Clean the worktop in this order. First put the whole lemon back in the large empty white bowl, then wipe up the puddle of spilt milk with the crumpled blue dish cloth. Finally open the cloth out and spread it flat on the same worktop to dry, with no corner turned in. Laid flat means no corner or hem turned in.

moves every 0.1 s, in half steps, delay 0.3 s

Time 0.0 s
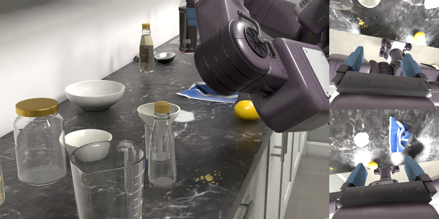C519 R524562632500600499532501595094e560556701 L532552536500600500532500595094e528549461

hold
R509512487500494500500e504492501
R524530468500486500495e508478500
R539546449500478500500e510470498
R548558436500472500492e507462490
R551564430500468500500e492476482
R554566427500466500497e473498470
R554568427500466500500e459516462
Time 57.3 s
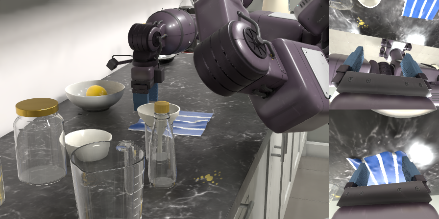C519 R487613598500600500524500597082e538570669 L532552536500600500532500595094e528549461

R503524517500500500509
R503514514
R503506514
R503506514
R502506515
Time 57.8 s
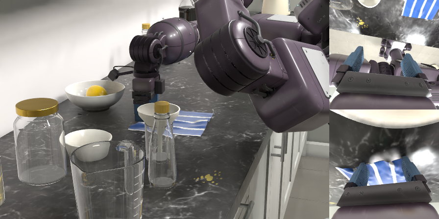C519 R487621602499600500523500597082e539575672 L532552536500600500532500595094e528549461

R501506517501500499500
R499506518
R499506513
hold
hold
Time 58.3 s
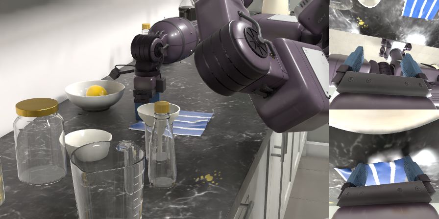C519 R488621605499600499523501597091e540575675 L532552536500600500532500595094e528549461

R500474503
R503442508
R519420523500502500500
R541422544500504500500e532452548
R555434564500504500500e544458568
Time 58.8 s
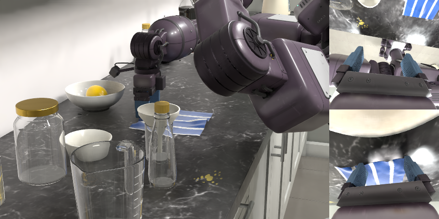C519 R488615607500600500524500597091e541572676 L532552536500600500532500595094e528549461

R562446571501504499500e551468574
R567454575500506497500e557478577
R567452575499506499503e564476575
R568450577500506500500e569474569
R565450574501506499500e569472561
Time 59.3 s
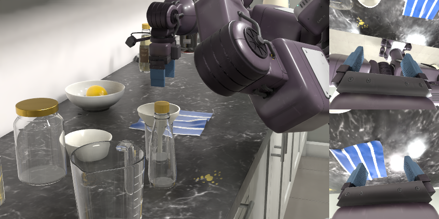C519 R502599622500600500527500596091e552563693 L532552536500600500532500595094e528549461

R556460563
R543472548500504497500
R522484529
hold
R500498500500500500500
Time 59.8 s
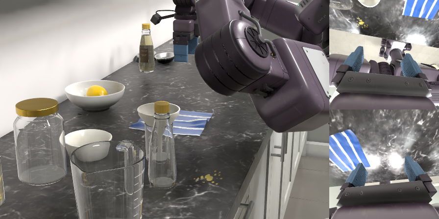C519 R517587640500600500532500595094e568557708 L532552536500600500532500595094e528549461

hold
R500502500
hold
hold
hold
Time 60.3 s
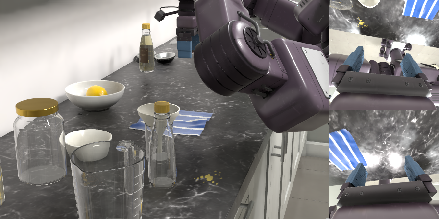C519 R518586641500600500532500595094e570557709 L532552536500600500532500595094e528549461

hold
hold
hold
hold
hold
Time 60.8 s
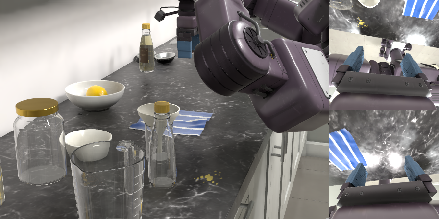C519 R518586641500600500532500595094e570557709 L532552536500600500532500595094e528549461

hold
hold
hold
hold
hold
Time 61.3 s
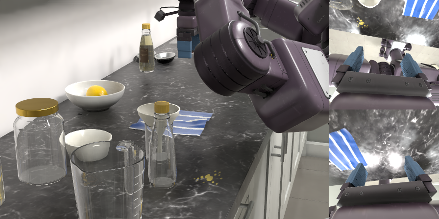C519 R518586641500600500532500595094e570557709 L532552536500600500532500595094e528549461

hold
hold
hold
hold
hold
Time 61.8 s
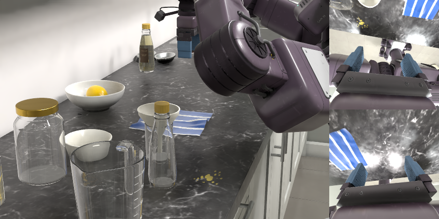C519 R518586641500600500532500595094e570557709 L532552536500600500532500595094e528549461

done
